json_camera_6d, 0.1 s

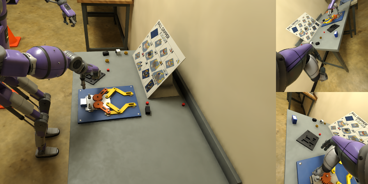R -248 -54 955, -8 71 69, 51 -57 65, 80, tips 15 -1 124, 24 94 125, 6 94 125, -10 40 66. L -473 -459 1278, -11 71 70, -84 -44 32, 17, tips 17 -25 107, 17 -69 108, 6 -44 74, -10 -40 66. Base. Camera 1575, 10 -71 -70
{"right": {"position": [-0.248, -0.054, 0.955], "rotation": [-0.859, -0.402, 0.316, 0.505, -0.572, 0.646], "gripper": 0.080, "thumb": [0.015, -0.001, 0.124], "index": [0.024, 0.094, 0.125], "middle": [0.006, 0.094, 0.125], "ring": [-0.010, 0.040, 0.066]}, "left": {"position": [-0.473, -0.459, 1.278], "rotation": [-0.536, 0.547, -0.643, -0.837, -0.443, 0.321], "gripper": 0.017, "thumb": [0.017, -0.025, 0.107], "index": [0.017, -0.069, 0.108], "middle": [0.006, -0.044, 0.074], "ring": [-0.010, -0.040, 0.066]}, "base": [0.000, 0.000, 0.000]}

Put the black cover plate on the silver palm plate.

{"right": {"position": [-0.251, -0.064, 0.966], "rotation": [-0.744, -0.509, 0.433, 0.663, -0.481, 0.573], "gripper": 0.080, "thumb": [0.015, -0.001, 0.124], "index": [0.024, 0.094, 0.126], "middle": [0.006, 0.094, 0.125], "ring": [-0.010, 0.040, 0.066]}, "left": {"position": [-0.473, -0.459, 1.278], "rotation": [-0.536, 0.547, -0.643, -0.837, -0.443, 0.321], "gripper": 0.017, "thumb": [0.018, -0.024, 0.106], "index": [0.017, -0.069, 0.108], "middle": [0.006, -0.044, 0.075], "ring": [-0.010, -0.041, 0.065]}, "base": [0.000, 0.000, 0.000]}
